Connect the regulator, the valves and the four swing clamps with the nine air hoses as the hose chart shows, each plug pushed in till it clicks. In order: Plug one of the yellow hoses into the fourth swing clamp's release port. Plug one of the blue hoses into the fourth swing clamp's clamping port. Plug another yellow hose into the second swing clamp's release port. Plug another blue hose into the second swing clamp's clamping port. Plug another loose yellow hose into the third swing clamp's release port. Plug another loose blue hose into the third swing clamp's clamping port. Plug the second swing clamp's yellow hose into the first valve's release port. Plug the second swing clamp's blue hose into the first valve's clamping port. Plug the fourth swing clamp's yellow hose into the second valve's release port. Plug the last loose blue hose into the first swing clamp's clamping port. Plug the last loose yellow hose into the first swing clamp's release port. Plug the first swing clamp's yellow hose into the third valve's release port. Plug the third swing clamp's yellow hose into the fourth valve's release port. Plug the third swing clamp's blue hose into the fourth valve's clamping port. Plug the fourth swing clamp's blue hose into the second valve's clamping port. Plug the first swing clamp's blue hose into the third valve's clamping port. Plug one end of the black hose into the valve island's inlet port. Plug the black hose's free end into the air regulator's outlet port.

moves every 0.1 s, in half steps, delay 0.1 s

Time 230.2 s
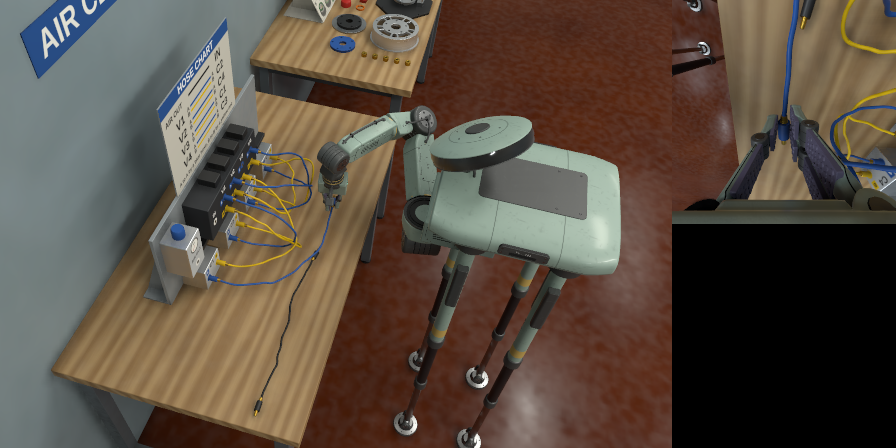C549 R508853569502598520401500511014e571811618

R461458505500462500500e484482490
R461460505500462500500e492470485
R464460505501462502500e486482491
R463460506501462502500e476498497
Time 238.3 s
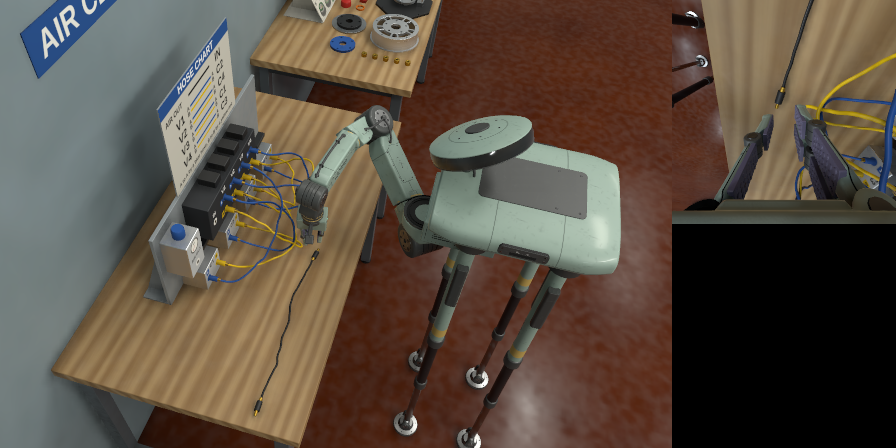C549 R494856536502598521400500510027e535800603

R505544496498512501500e494508502
R502528496e495506504
R502514499
R500506500
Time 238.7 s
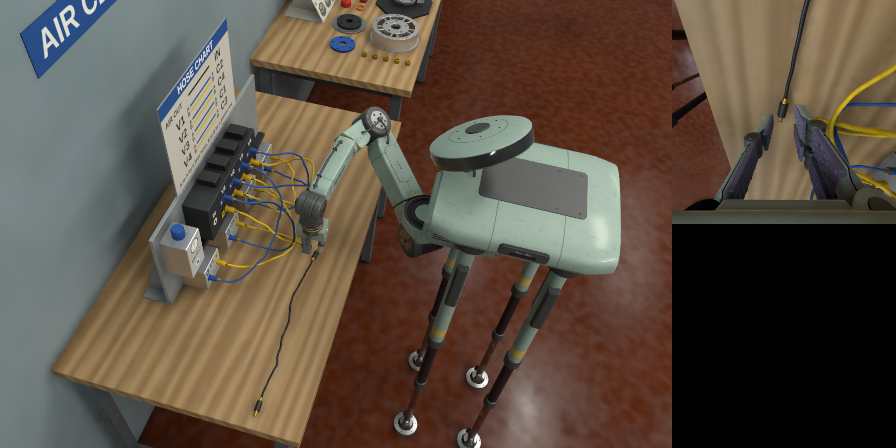C549 R495865535503598521402500518027e534802603

R500502500
hold
R500500500
hold
R500504500
R500520500499506498500
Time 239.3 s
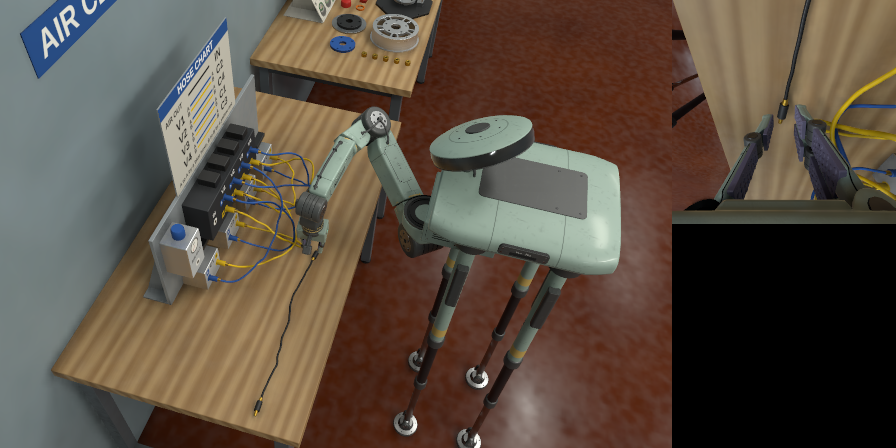C549 R495865535503598521402499517027e534802603

R500538500499512498500
R498548501500514500500e495502497
R501544502500510500500e505478488
R501536502500506500500e508474488
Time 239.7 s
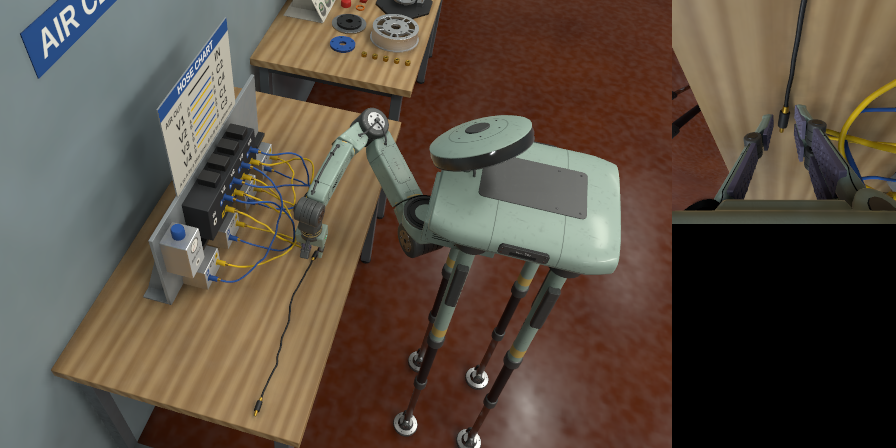C549 R495872535505598520403500524027e533803603

R500522500e505486493
R500510500
R500502500
hold
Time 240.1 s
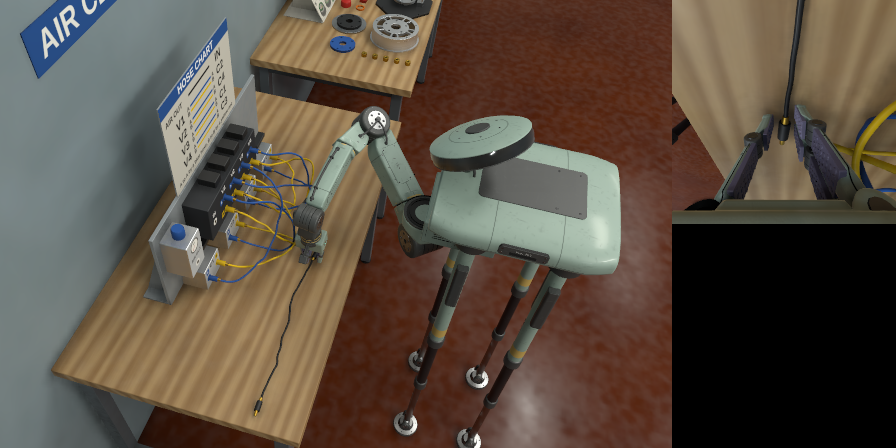C549 R495878535506598520404500527027e533799601

hold
R500502500500500500473
hold
hold
hold
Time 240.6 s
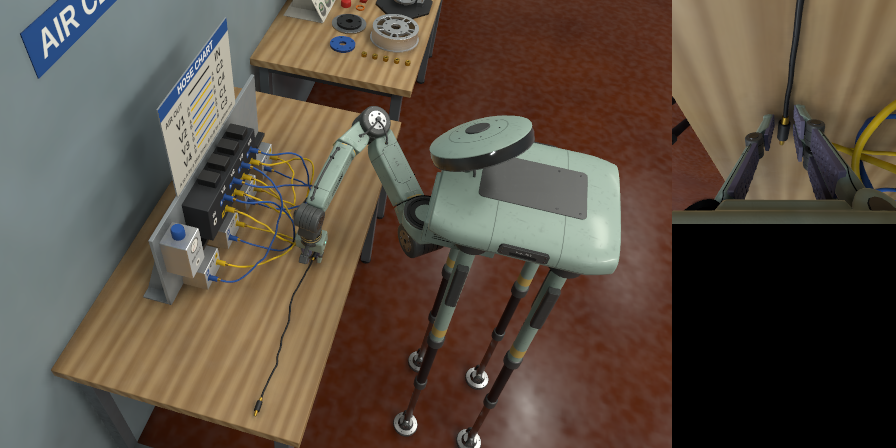C549 R495878535505598520404500527021e534799601

hold
hold
hold
hold
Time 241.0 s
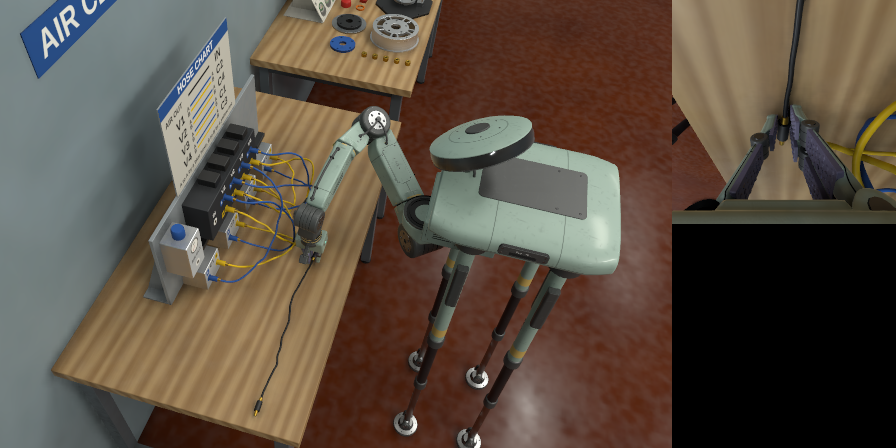C549 R495878535505598520404500527015e534800601

hold
hold
R496478498e497510505
R490454498500496500500e489522509
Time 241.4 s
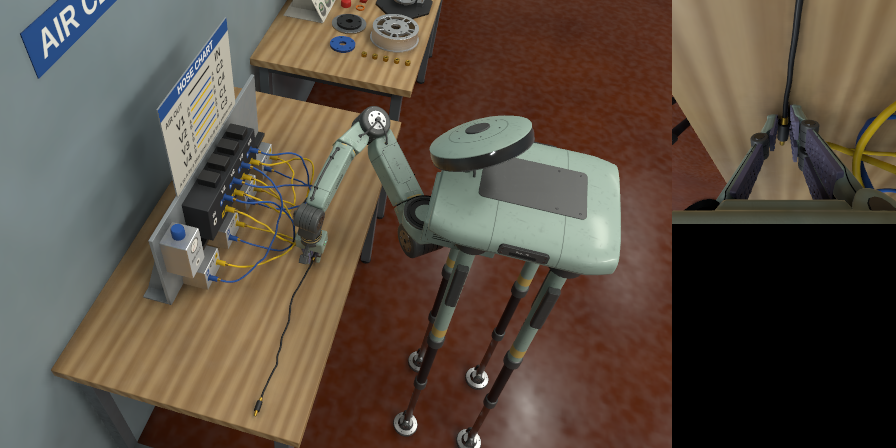C549 R495877535506598520404500527015e533800601

R486438496500486500500e488524508
R486434496500476500500
R489434496502468499500
R490438498502464499500
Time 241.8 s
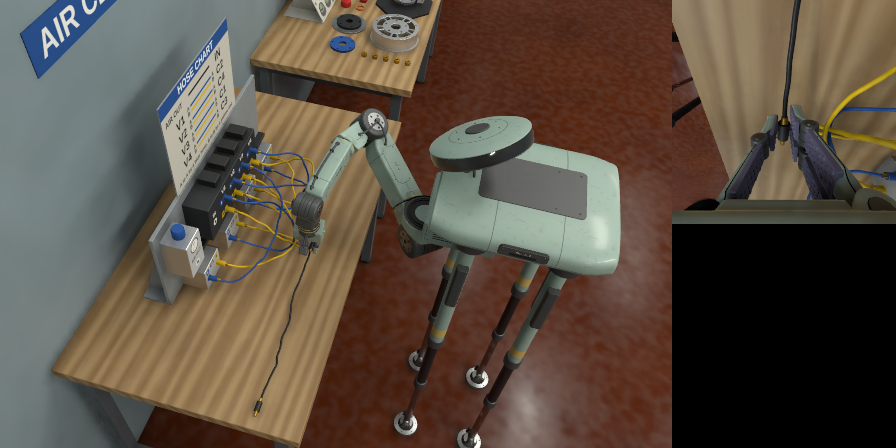C549 R492864534503598520401500514015e532803602

R493444498500464500500
R494446500500464500500
R494444500500464500500
R492444497502464499500
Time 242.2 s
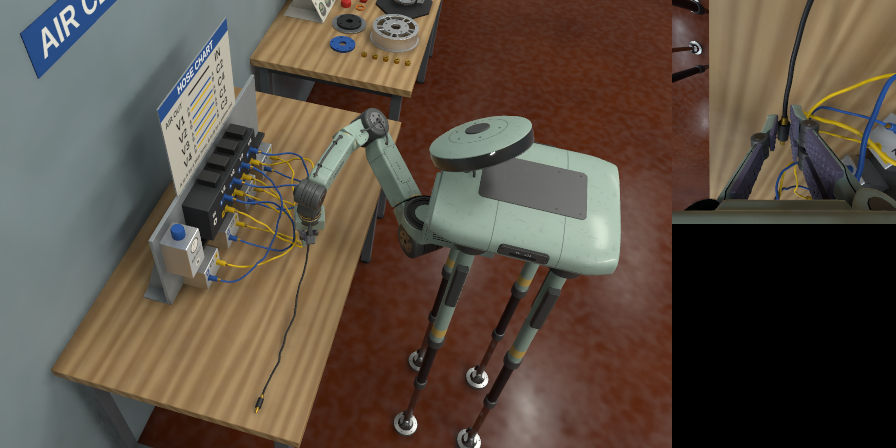C549 R491851534497598520401500487015e532803602

R486448496502464499500
R480448496500462500500
R473452494500464500500
R466460492501464502500
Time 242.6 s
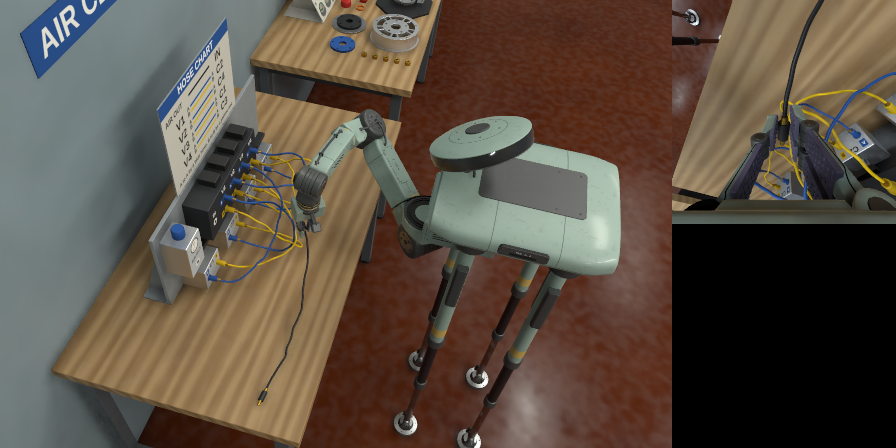C549 R488840533492598518408500460015e530804601

R457468490501464502500
R453474489500464500500
R448478490500464500500
R448482490501466502500
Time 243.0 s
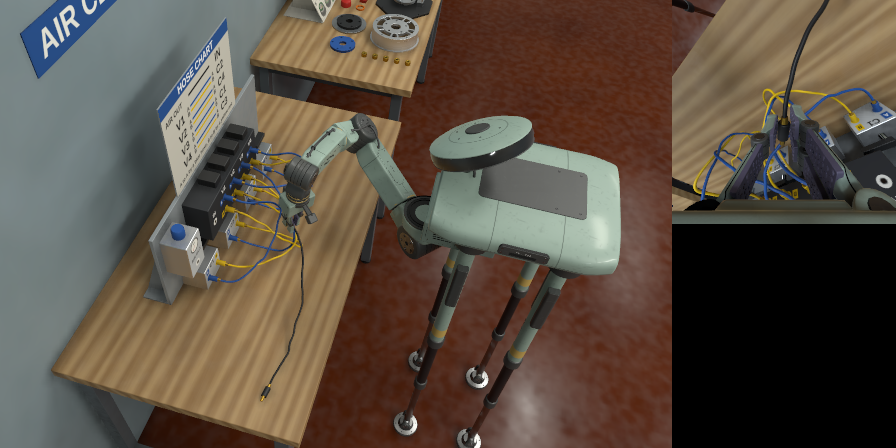C549 R480834532488598516420501440015e524805598

R450482488500466503500
R448482487498464501500e478502482
R448482487500462500500e488488481
R447482488501462502500e494482481
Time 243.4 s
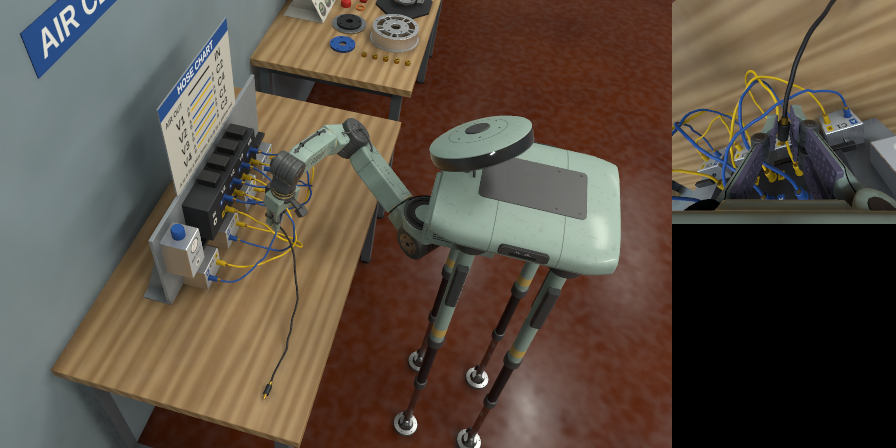C549 R468830529484598512439500421015e518807594

R447486488500464503500e490492482
R445490489498464501500
R444498491498464501500
R442504492501466502500
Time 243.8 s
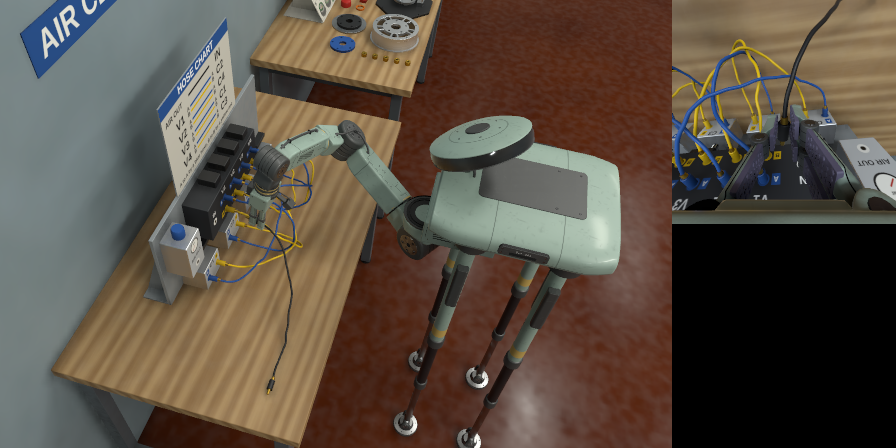C549 R455826527481598507466500406015e515805589

R444514494501474502500
R446520497498482501500
R459520499
R479514500
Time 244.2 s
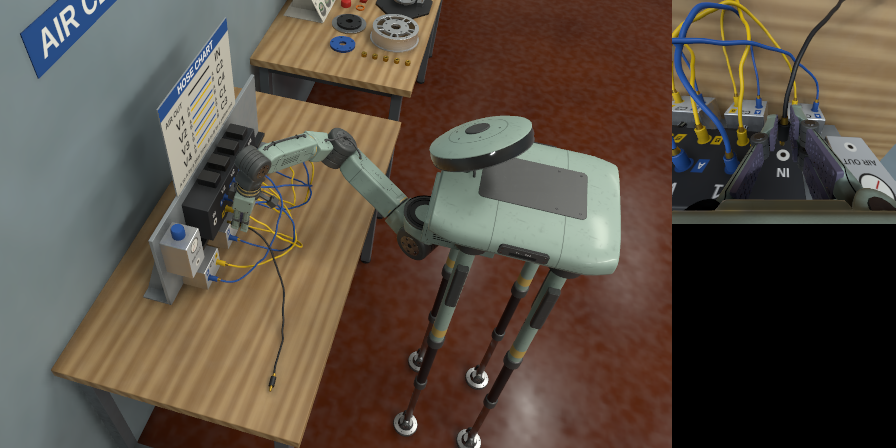C549 R443830526480598503483500401015e509810585

R490508501501500502500
R494504500
hold
hold
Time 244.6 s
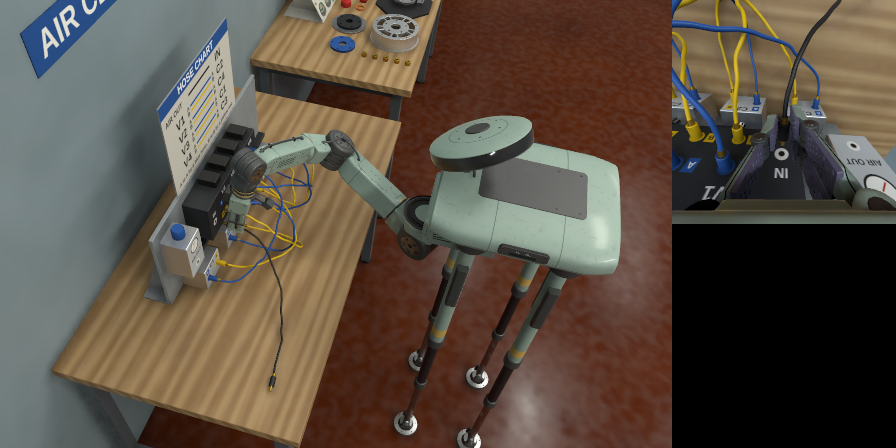C549 R441831526480598503483500401015e507811584

hold
R491500502e502494499
R484500503
R481500503
R481500503
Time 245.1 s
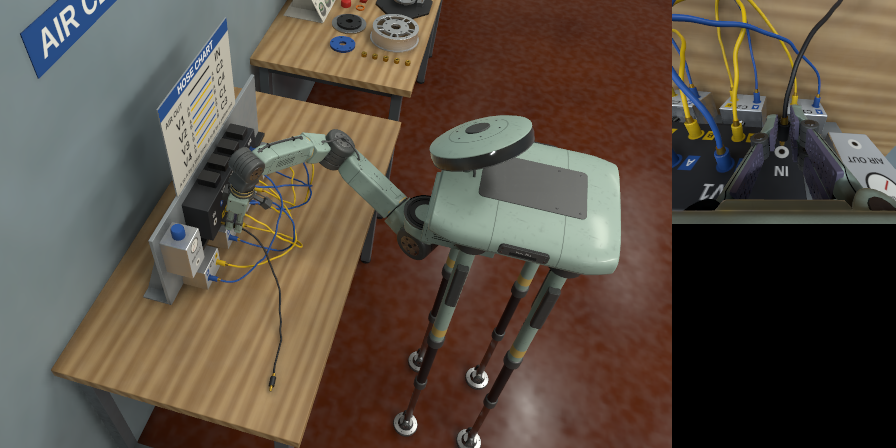C549 R440831526480598504483500401015e507810584

R483500505
R486500505
R487500503
R484500503
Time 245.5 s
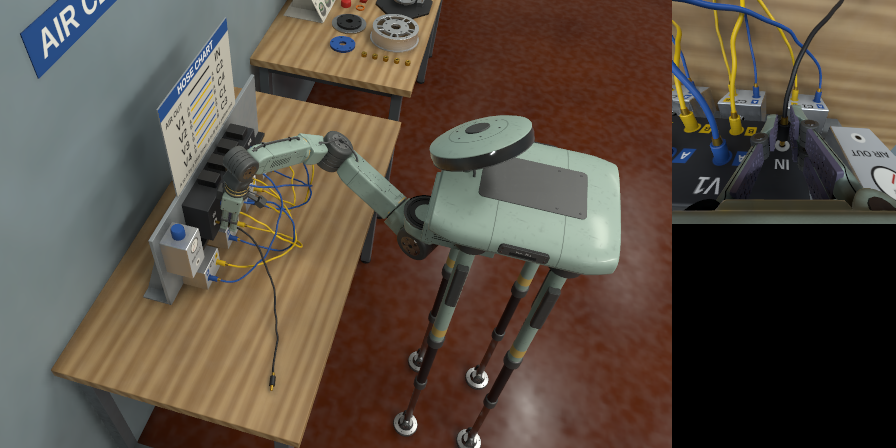C549 R436831527480598503483500401015e506811582

R484500503
R480500504
R481500503
R480502504
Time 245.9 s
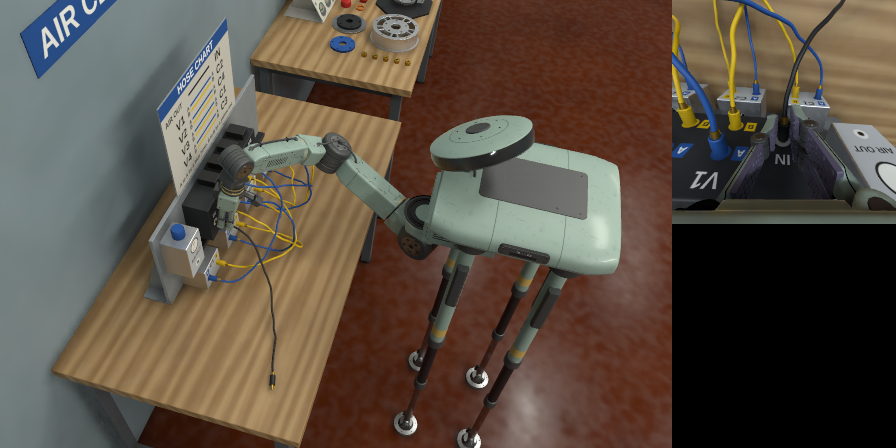C549 R433831528481598503483500401015e505811580

R481502503
hold
hold
R494502500
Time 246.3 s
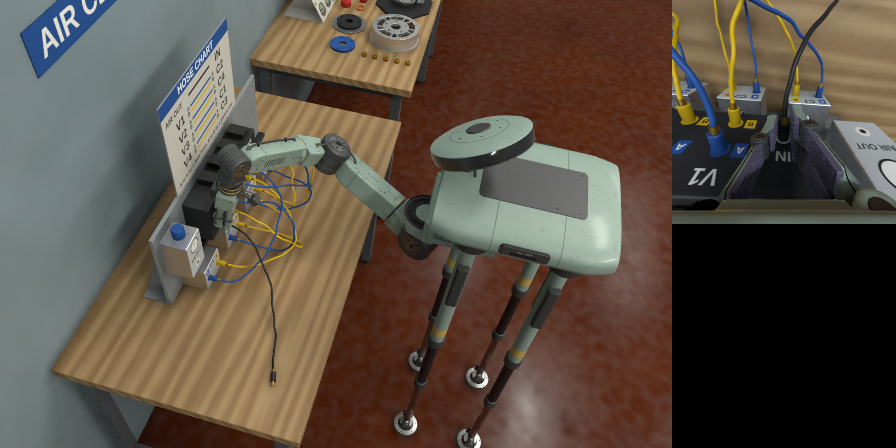C549 R432831528481598504483500401015e504811580

R500502500
R502500499
hold
hold
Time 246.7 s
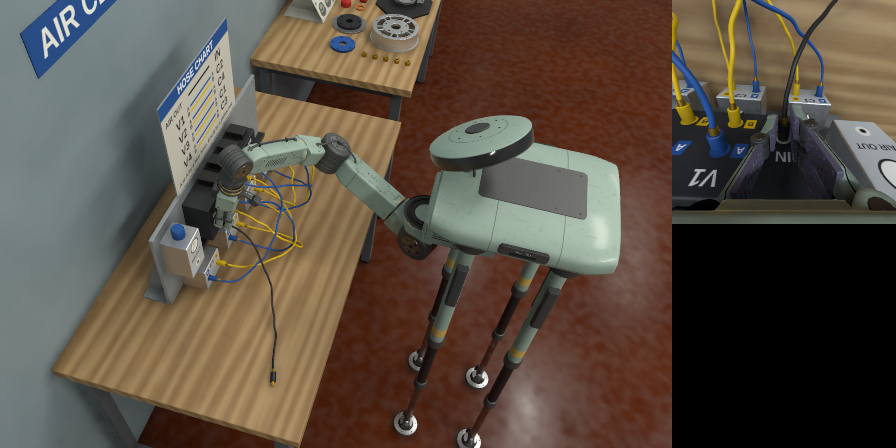C549 R432831528480598504483500401015e505811581

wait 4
R502500499500500500512
hold
hold
hold
R500500500
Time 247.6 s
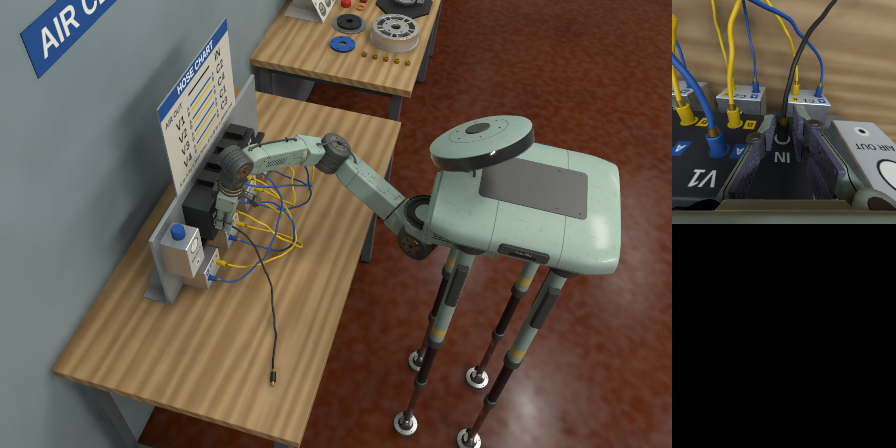C549 R432831528480598504483500402022e505811580

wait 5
R498500501
hold
hold
hold
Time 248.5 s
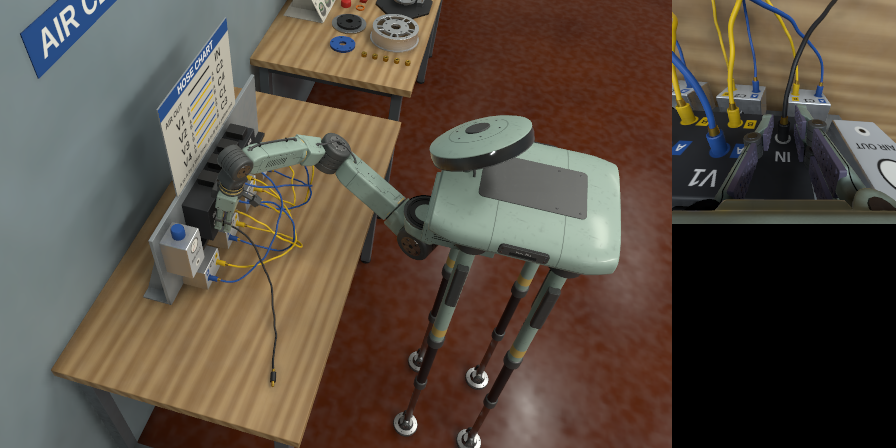C549 R432831528480598504483500401027e505811580

R510478496
R525458492500498500500e512474495
R547452475500496500500e517468498
R565460459500492500500
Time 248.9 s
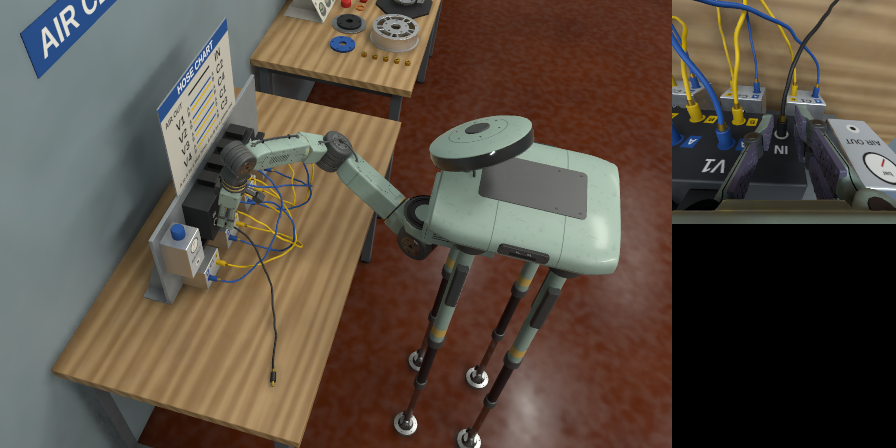C549 R436825526479598503484500401027e506808580

R564476446500482500500
R553496440500470500500
R538510437499464498500
R528516438499464498500e485510483
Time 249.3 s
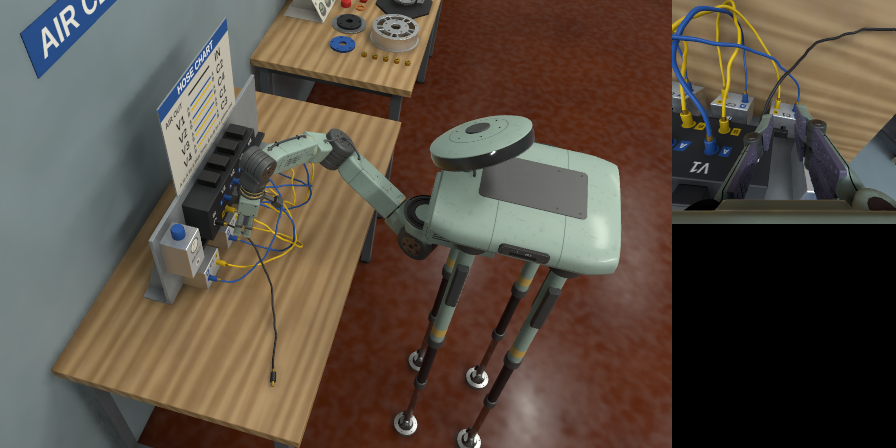C549 R448822514478598500500500400027e507806579

R524520436502462499500e484508479
R521524439502462499500
R520524437499462498500
R520524437499462498500
